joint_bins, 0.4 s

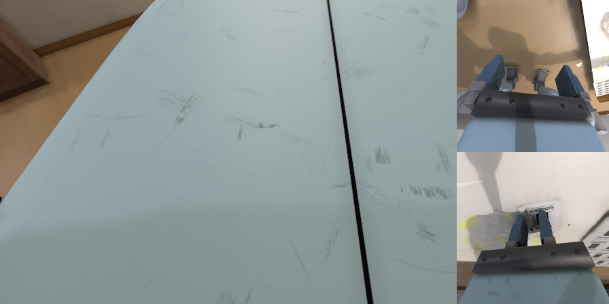R joints 10 38 -28 25 71 -41 -9, 323 -711 116, 0 0 -100, -48 -88 0, 23. L joints 27 13 -58 102 30 -104 62, 440 23 461, 0 0 -100, 0 -100 0, 94. Torso joints 4. Camera 78 -62 1054, 8 -45 -89, -99 -17 0

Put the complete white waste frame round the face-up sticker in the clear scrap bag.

132 125 129 120 129 130 122 63 128 128 128 128 128 128 128 255 128
